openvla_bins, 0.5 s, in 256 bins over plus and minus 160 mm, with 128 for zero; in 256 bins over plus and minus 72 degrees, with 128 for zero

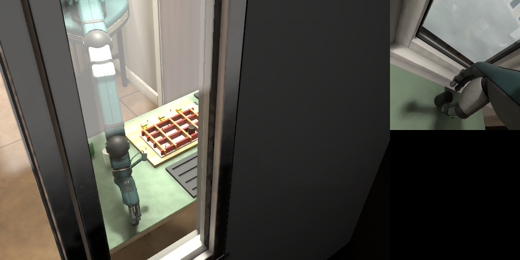R -208 277 1530, -2 75 66, 30 63 -72, 43, tips 15 18 125, 24 76 126, 6 76 126. Base. Camera 1257, 1 -75 -66

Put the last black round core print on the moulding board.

129 137 134 128 128 128 113 128 128 128 128 128 128 128 128 128 128 128 128
